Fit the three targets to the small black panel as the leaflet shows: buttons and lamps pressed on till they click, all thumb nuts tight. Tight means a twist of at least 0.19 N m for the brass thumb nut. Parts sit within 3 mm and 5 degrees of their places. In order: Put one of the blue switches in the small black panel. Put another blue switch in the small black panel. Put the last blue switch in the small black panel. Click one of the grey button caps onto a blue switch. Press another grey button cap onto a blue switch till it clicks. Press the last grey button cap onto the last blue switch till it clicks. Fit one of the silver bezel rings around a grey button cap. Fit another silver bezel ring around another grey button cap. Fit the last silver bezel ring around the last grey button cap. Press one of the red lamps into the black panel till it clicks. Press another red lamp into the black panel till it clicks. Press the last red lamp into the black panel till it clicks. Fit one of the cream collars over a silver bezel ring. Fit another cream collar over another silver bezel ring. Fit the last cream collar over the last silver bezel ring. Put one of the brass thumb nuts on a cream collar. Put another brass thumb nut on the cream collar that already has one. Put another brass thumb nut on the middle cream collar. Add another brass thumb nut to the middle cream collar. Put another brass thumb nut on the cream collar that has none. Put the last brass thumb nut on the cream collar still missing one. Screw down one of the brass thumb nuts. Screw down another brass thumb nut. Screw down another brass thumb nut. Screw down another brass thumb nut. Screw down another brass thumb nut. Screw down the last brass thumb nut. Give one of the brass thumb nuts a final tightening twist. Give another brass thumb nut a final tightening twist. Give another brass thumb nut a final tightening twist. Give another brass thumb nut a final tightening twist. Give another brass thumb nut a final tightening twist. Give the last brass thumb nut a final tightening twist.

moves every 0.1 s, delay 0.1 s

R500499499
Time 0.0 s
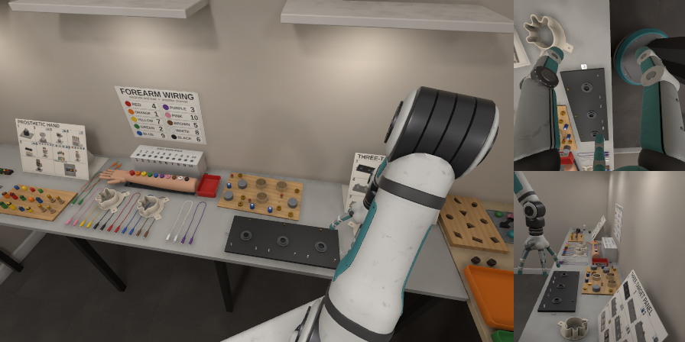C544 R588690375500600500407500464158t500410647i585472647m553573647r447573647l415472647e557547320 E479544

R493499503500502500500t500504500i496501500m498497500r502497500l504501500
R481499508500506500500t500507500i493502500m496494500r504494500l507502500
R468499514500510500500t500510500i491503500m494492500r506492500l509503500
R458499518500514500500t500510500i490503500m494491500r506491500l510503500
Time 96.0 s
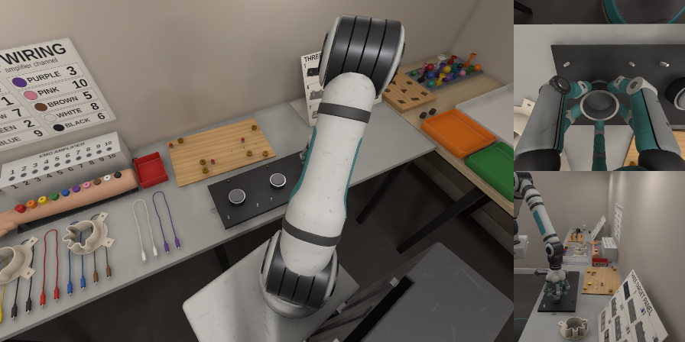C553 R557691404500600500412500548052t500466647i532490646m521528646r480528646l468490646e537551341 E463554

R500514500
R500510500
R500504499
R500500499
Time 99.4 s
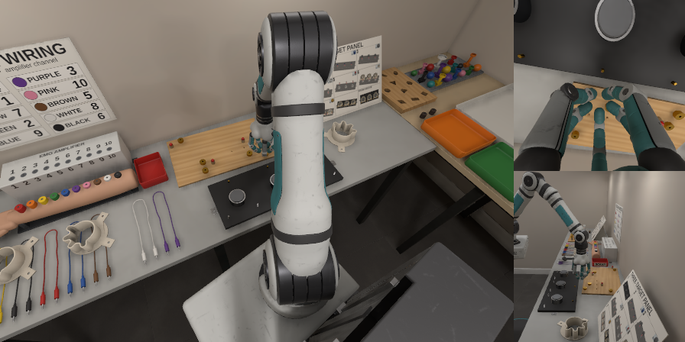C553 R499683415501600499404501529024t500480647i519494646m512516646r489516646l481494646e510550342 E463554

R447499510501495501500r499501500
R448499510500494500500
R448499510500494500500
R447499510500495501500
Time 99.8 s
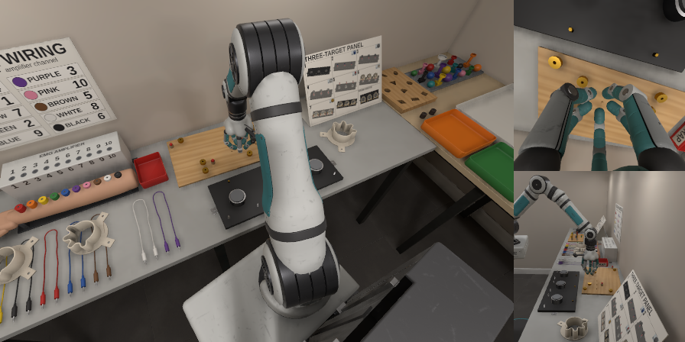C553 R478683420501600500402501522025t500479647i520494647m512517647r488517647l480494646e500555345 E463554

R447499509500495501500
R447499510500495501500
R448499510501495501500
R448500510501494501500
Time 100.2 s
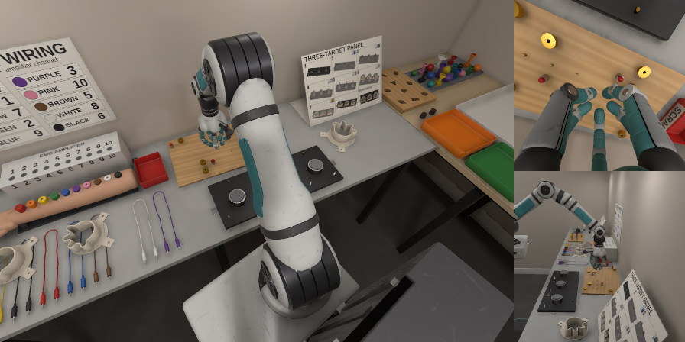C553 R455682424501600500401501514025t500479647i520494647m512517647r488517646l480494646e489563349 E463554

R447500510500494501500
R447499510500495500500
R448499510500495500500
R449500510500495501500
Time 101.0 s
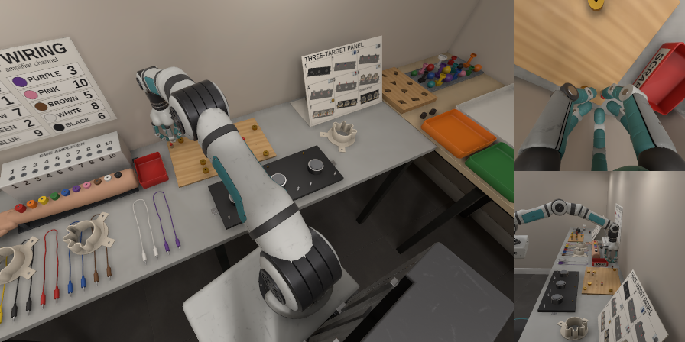C553 R413684432501600500400501500025t500479647i520494647m512517647r488517646l480494646e470591354 E463554

R495508501
hold
hold
hold
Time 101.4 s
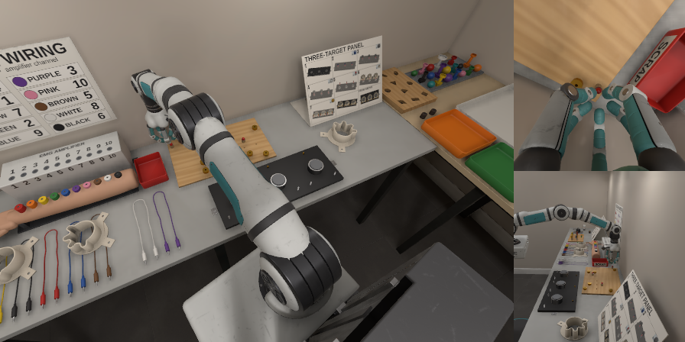C553 R410687433500600500400500497025t500479647i520494647m512517647r488517646l480494646e469594355 E463554

hold
hold
R502499500
hold
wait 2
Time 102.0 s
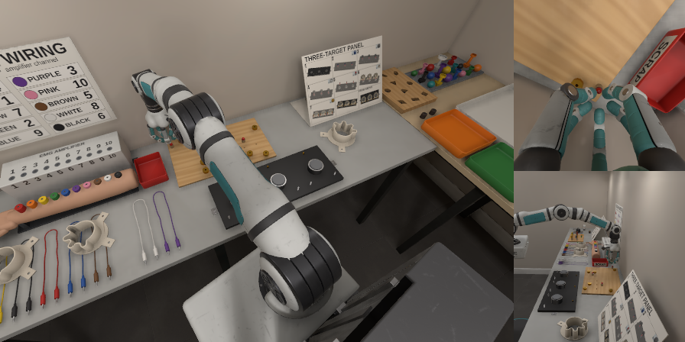C553 R410687433500600500400500497025t500479647i520494647m512517647r488517646l480494646e469594355 E463554

R502507500
R502515500
R502521500
R502520500
R502517500
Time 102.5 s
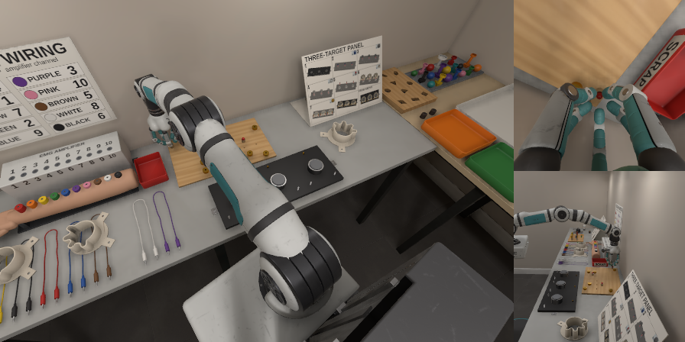C553 R411694433500600500400500497025t500479647i520494647m512517647r488517646l480494646e469599356 E463554

R501510500
hold
R501500499
hold
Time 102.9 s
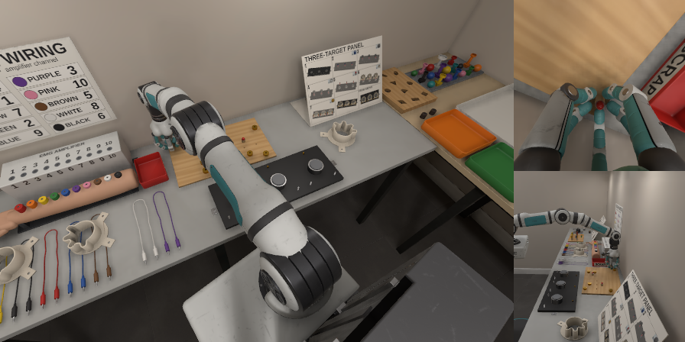C553 R411698433500600500400500497025t500479647i520494647m512517647r488517646l480494646e468601356 E463554

Rt500503500i498500500m499499500r501499500l501500500
Rt500506500i494501500m497496500r503496500l505501500
hold
Rt500506500i494502500m497496500r503496500l505502500
Rt500506500i494502500m497496500r503496500l505502500
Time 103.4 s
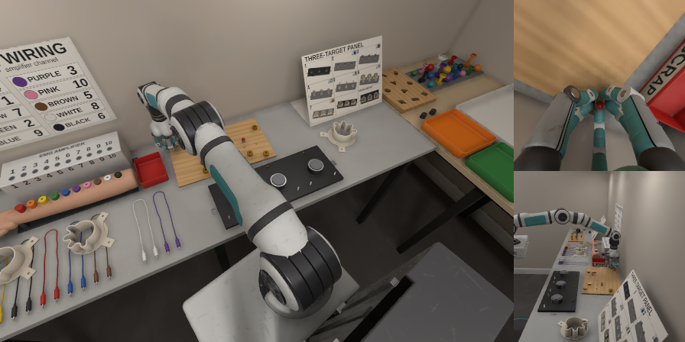C553 R411698433500600500400500497017t500485647i515495647m510514647r490514647l484494647e468601356 E463554

Rm497496500r503496500l505502500
Rt500502499i497501498m499498499r501499499l502501499
Rt500509494i487505491m493489492r507490492l511504493
Rt500516489i479507484m487482485r513483485l520507485
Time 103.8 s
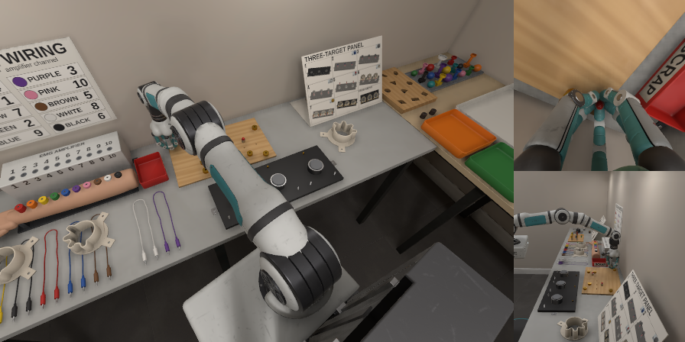C553 R411698433500600500400500497013t500487648i513495648m509512648r491513647l486495647e468601356 E463554

Rt500517489i478508484m486481484r513481485l521507485
Rt500519487i474509480m484478480r516478481l525508481
Rt500520487i473509480m484476479r516477480l525508481
hold
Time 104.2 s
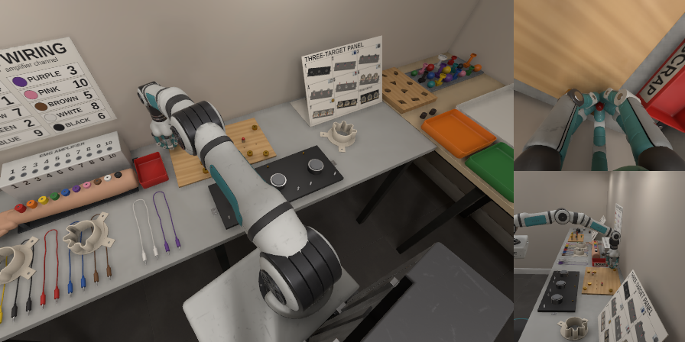C553 R411698433500600500400500497010t500489646i511496646m507511646r492512646l488496646e468601356 E463554

R501496500
R501485500
R503473498500501500500
R512465492500504500500
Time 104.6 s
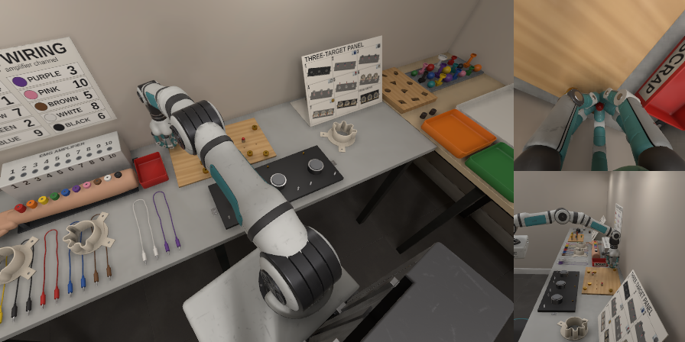C553 R411694433500600500400500498010t500489646i511496646m507511646r492512646l488496646e469596355 E463554

R522464485500506500500
R532474478500508500500
R538487473500509500500i474510480l525509481
R543496470500509500500
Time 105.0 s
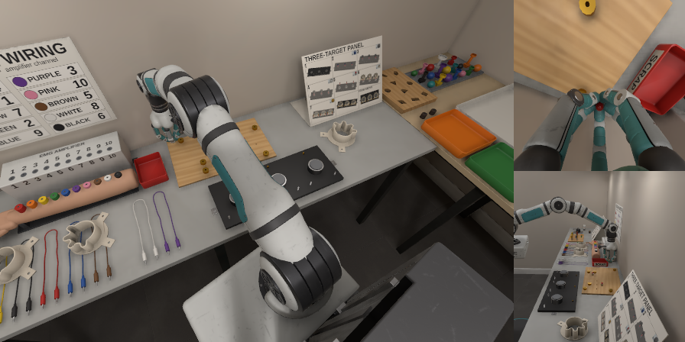C553 R423682425500600501400500509010t500489646i511496646m507511646r492511646l488496646e476574349 E463554

R545498468499509500500
R546499467499509499500
R546499468499510499500
R545499468499510500500
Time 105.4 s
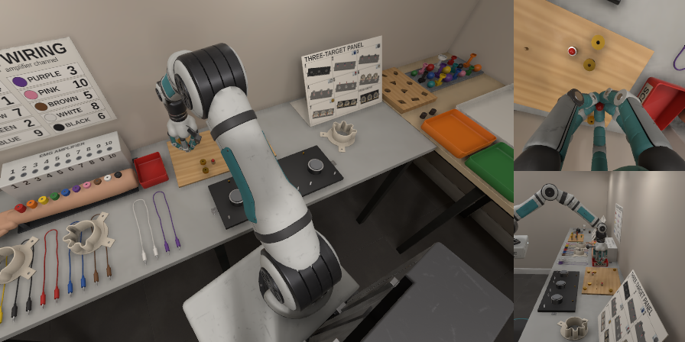C553 R440682412500600500402500521010t500489646i511496646m507511646r492512646l488496646e486558341 E463554

R545499468500510500500
R545499468500509499500
R546500468499509499500
R544503469499509500500
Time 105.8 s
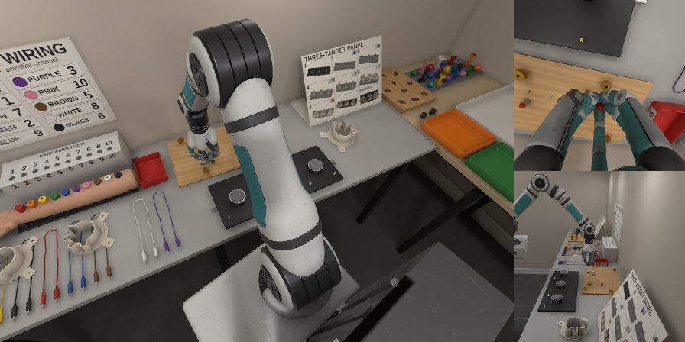C553 R459682399500600501406500535010t500489646i511496646m507511646r492512646l488496646e495547333 E463554

R541508471500509500500
R529517479500508499500
R515525489499506499500i475511480m485475479r516476480l525510481
R505524497
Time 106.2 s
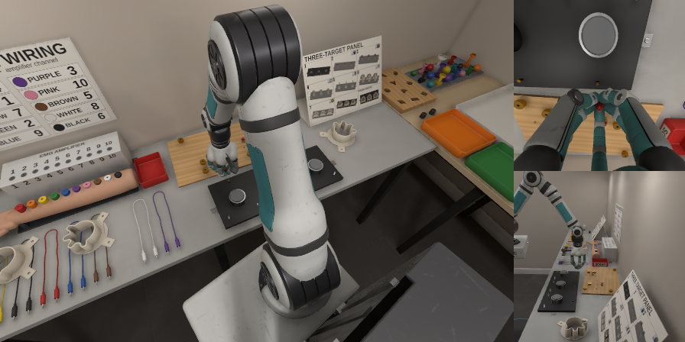C553 R473689388500600500412500548010t500489646i511496646m507511646r492512646l488496646e499545332 E463554

R501517499
R501508500
R501502499
hold
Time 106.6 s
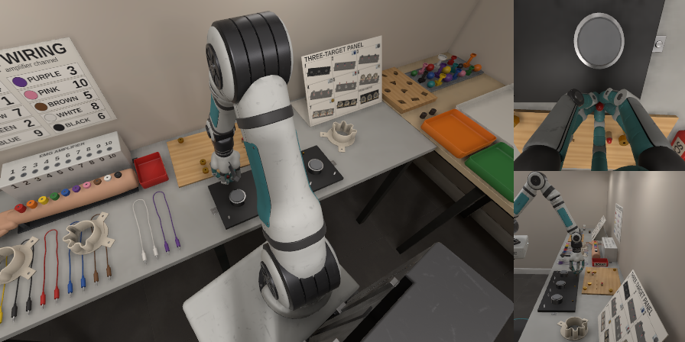C553 R474694388500600499412501548010t500489646i511496646m508511646r492511646l488496646e498548335 E463554

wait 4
R500499500
Rm483476479
hold
hold
hold
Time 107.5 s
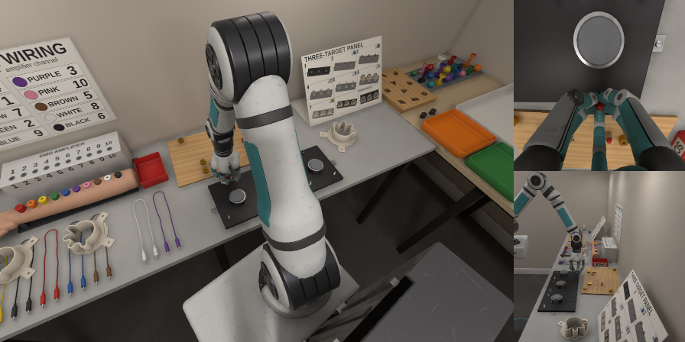C553 R474694388500600500412500548010t500489646i511496646m507511646r492511646l488496646e498548335 E463554

R501500499
R502502499
R501504500
R501505500
R501505499i475511481m484475478r517476479
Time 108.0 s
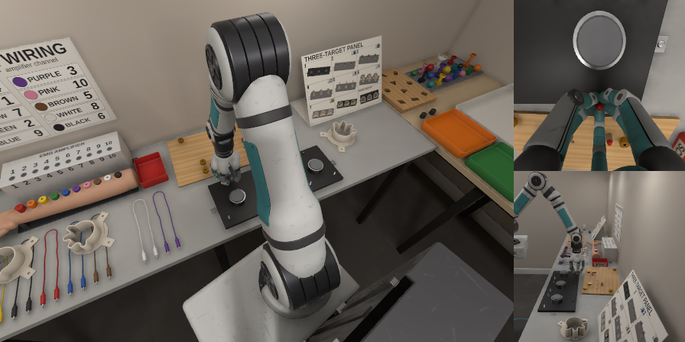C553 R474695388500600500412501548010t500489646i511496646m507511646r492511646l488496646e497549336 E463554

R501505499t500518489i478511484m486477481r516478482l523509484
R501505500
R501505500
R501506499t500520487i475511480m484475478r516477480l525510481
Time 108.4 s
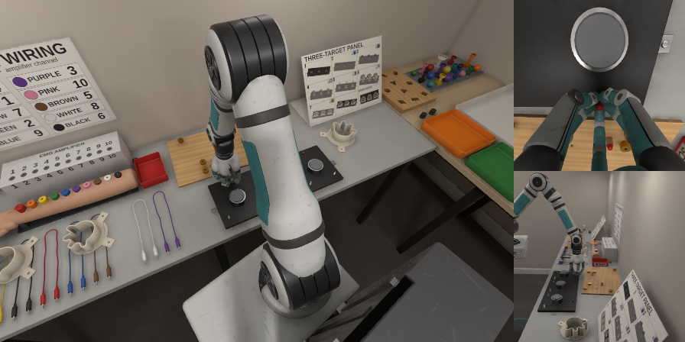C553 R474697388500600500412500548010t500489646i511496646m508511646r492511646l488496646e497550338 E463554

R500508499
R500510500
R501510500t500520486i472509479m483477480l526508480
R500499500
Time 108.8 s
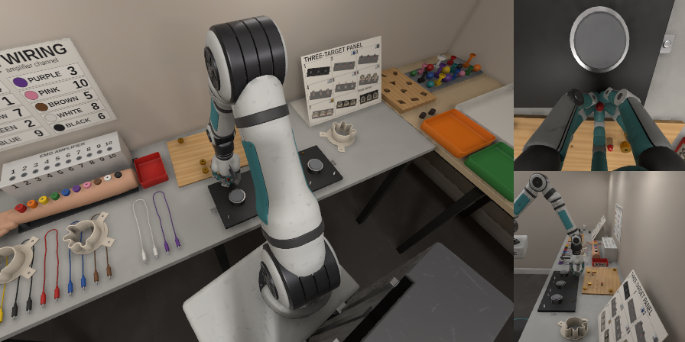C553 R473698389500600500412500548009t500489646i511496646m508511646r492511645l488496645e496550339 E463554

R500499500500500500500
hold
hold
hold
hold
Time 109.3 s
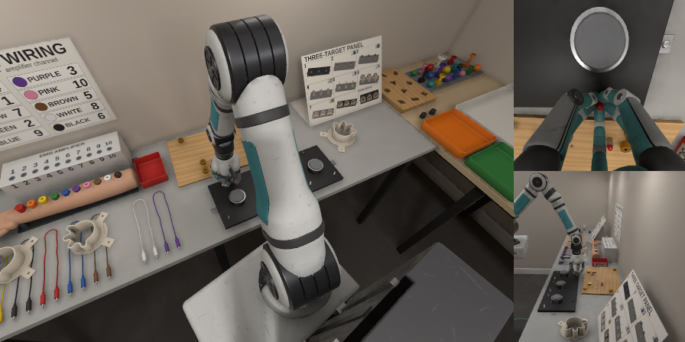C553 R474697388500600500412500548010t500489646i511495646m508511646r492511645l489496645e497550337 E463554

R501499500
Rl525510480
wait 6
Rt500516490i478508484m487481485r512482486l519508486
Rt500505497i492503496m495493496r504493496l507503496
Rt500499500i501500500m500501500r500501500l499500500
hold
Rt500500499m500501499r500501499
R501500499t500500499i500500499m500500499r500500499l500500499
Rt500498499i502499499m501502499r498502499l498499499
Rt500493500i507498499m504505500r496505500l493498500
Rt500492500i508498500m504506500r495506501l492498501
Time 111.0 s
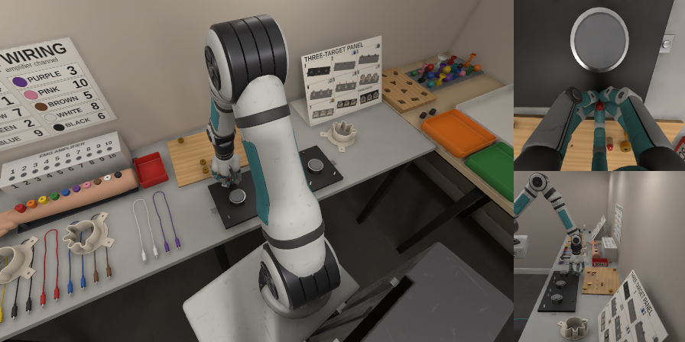C553 R474697388500600500412500548016t500485646i514494646m510514646r491514645l486495645e497549337 E463554

Rt500495500i505499500m503503500r497504501l495499501
Rt500498500i502500501m501500501r499501501
Rr501499501
hold
hold
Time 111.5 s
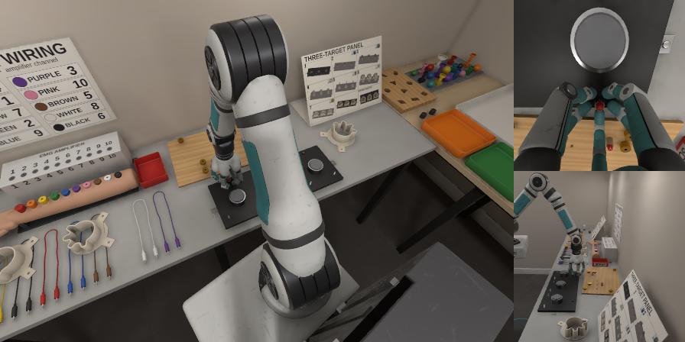C553 R474697388500600500412500548026t500479646i520493647m513517647r488517647l480493646e497549337 E463554

Rr500499500
R501497500
R500487500
R499477502500499500500m499500500
R493476510500494500500t500502499i496502498m497496498r503496498l503501499
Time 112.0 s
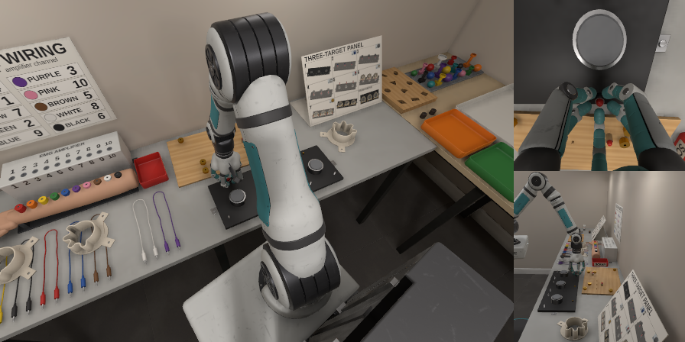C553 R474692388500600500412500547026t500479646i520493647m513517647r488517647l480493646e498547334 E463554

R486481520500489500500t500501501i499500500m499500500r501500500l500500501
R482489525500485500500t500502499i497501498m498497498r502497498l502501499
R481495526500483500500t500500501i501500501m501502501r499501501l499500501
R481498526500483500500
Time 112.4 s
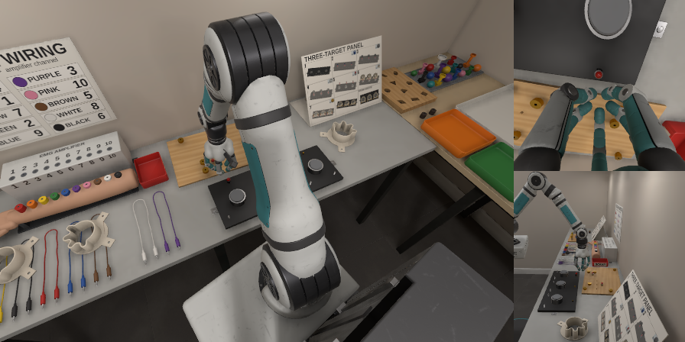C553 R466687398500600500404500528021t500480646i518494645m511515646r489515646l481494646e496549336 E463554

R481499525500483501500r499502501
R483499523500484501500
R486499520500486500500
R489499516501490500500
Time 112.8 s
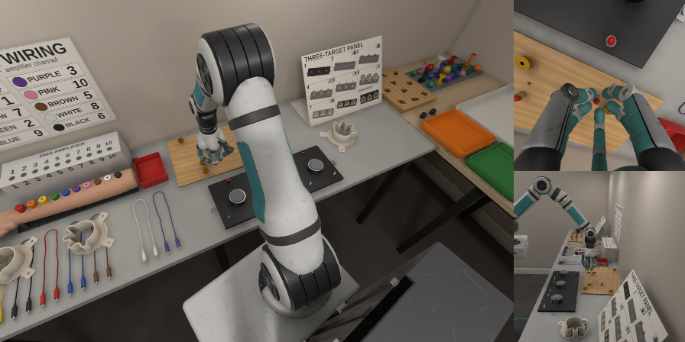C553 R459687409500600499400500505025t500480647i519494647m512516647r488517647l480494647e492555342 E463554

R492499512501493500500
R496499506500496500500
hold
hold
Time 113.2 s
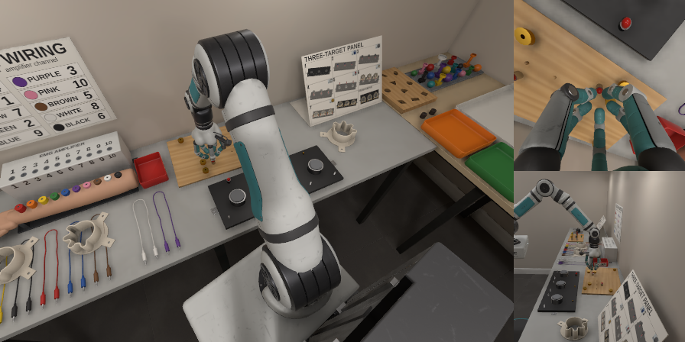C553 R456687412501600500400501498025t500480647i519494647m512516647r488517647l480494647e491557343 E463554

R501507499
R502515499
R502521500
R501521500
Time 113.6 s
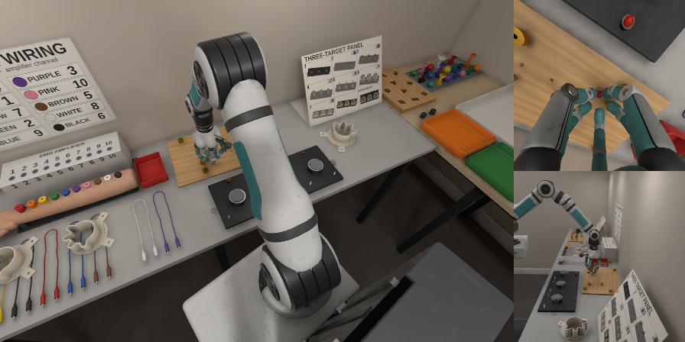C553 R456693412500600500400500498025t500480647i519494647m512516647r488517647l480494647e490560346 E463554

R501516499
R501510499
hold
hold
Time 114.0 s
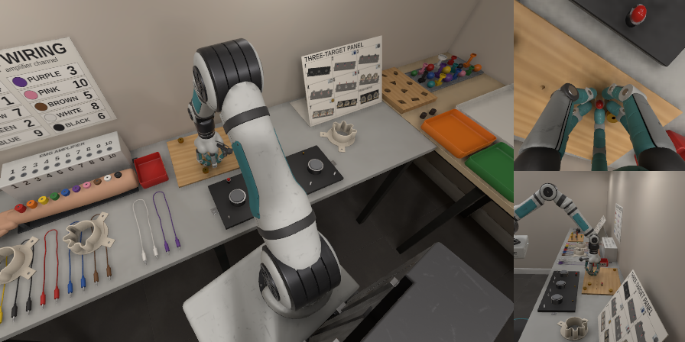C553 R456698412500600500400500498025t500480647i519494647m512516647r488517647l480494647e489563348 E463554

Rt500502500i498500500m499498500r501498500l502501500
Rt500506500i495501500m497495500r503496500l505502500
hold
Rt500506500i495502500m496495500r503495500l506501500
Rt500506500i494502500m496495500r503495500l506501500
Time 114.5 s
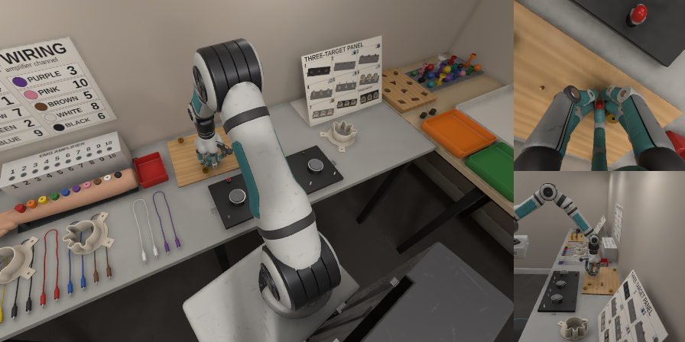C553 R456698412500600500400500498016t500485647i515495647m510513647r490514647l484495647e489563348 E463554

Rt500501500m499499500r503495500l506502500
Rt500505497i494502496m495494496r504494496l506502496
Rt500513491i484505488m489485487r511486488l516505488
Rt500516490i481506485m487482485r513483485l519506485
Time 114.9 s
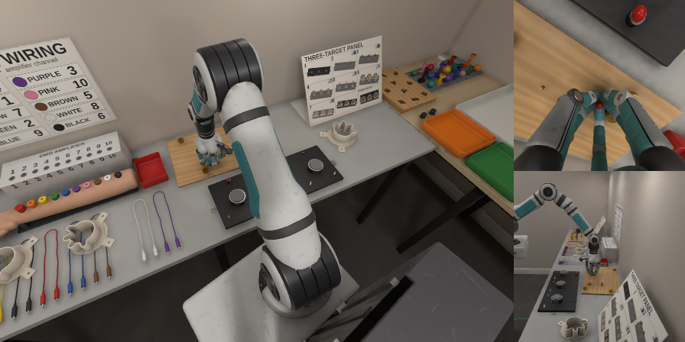C553 R456698412500600500400500498012t500486647i513496647m508511648r491511648l487496647e489563348 E463554

Rt500513492i483506489m489484488r511486488l516505489
Rt500514491i482506488m487483487r512484487l518506488
Ri481506488m487483486
Rt500515491r513484487
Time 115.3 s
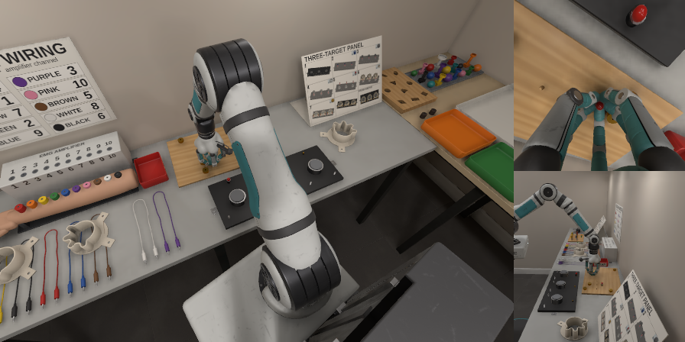C553 R456698412500600500400500498010t500487646i512496646m508510646r492511646l488496646e489563348 E463554

R500497500
R500487500
R503476499
R516470497500504501500
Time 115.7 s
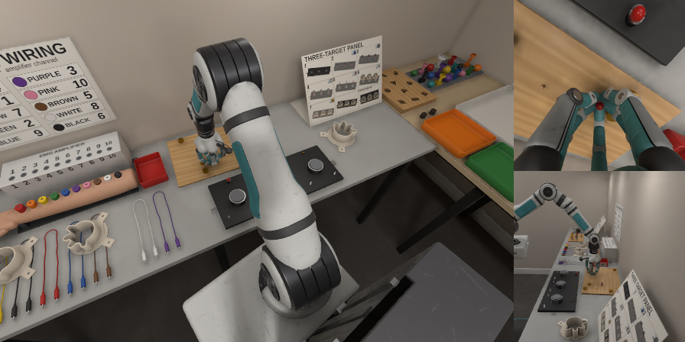C553 R457693412500600500400500498010t500488646i512496646m508510646r492511646l488496646e490560346 E463554

R531471496500509501500
R544481495500512500500
R550492495500513500500
R552498494500513500500t500516491i480506487m486482485r514483486l519506488
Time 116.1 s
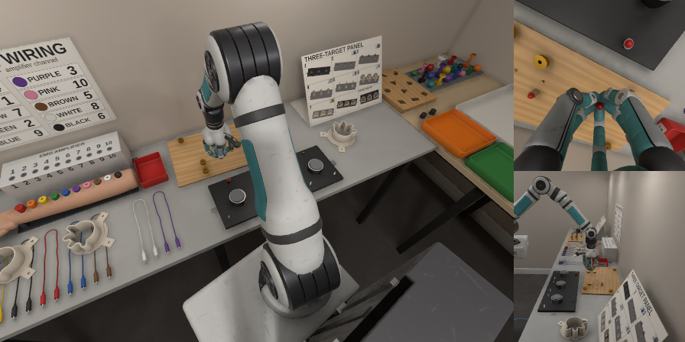C553 R473685410499600500401499514010t500488646i512496646m508510646r492511646l488496646e500551341 E463554

R552499494500513499500
R552499494499513499500
R552500494500513500500t500517489i479507485m485481483r515482484l521506486
R551502494500513500500t500518488i477507484m484480482r516481483l522506485
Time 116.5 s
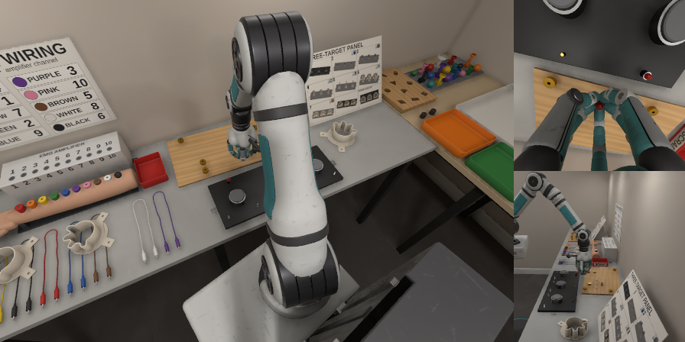C553 R493685408499600500405499531010t500488646i512496646m508510646r492511646l488496646e510548339 E463554

R547505494500513499500
R534512496500510499500t500519487i475508482m482478480r517479481l524507483
R519519497500507499500t500520486i474508480m482477478r518478479l525508481
R508519498
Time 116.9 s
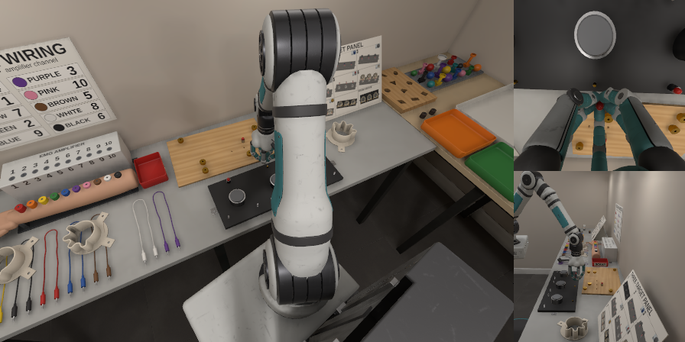C553 R510689406499600500411499546010t500488646i512496646m508510646r492511646l488496646e515549341 E463554

R502514498
R500506499
hold
hold
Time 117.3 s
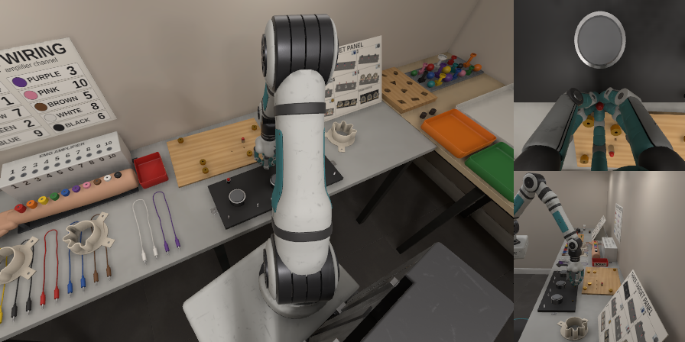C553 R511694406500600500412500548010t500488646i512496646m508510646r492511646l488497646e515551344 E463554

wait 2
R500500499
Rt500520487r519478479l525506482
R500502499
R500504499
R500505499
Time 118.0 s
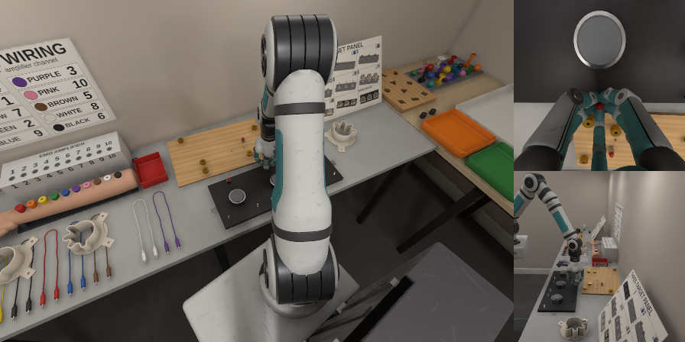C553 R511695406500600500412500548010t500488646i512496646m508510646r492511646l488496646e515551344 E463554

R501505499
R501505499
R500505499
R500505499
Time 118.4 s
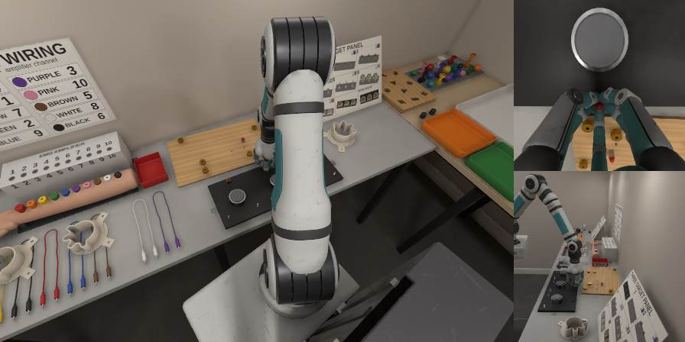C553 R511697406500600500412500548010t500488646i512496646m508510646r492511646l488496646e515552345 E463554

R500507499
R500509499
R500510499i475509481m481478479l525507482
R500500500m483477480r517477480l526509480
